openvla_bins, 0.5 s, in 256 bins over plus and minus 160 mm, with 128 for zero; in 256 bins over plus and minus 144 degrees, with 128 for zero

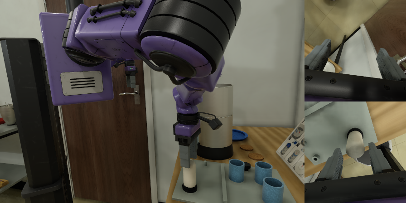R 119 184 560, 6 98 17, -53 18 -83, 54. L -135 -101 1109, 5 98 17, -37 -14 92, 94. Base. Camera 398, -6 -98 -17

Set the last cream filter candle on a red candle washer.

128 131 129 128 128 128 146 128 128 128 128 128 128 255 128 128 128
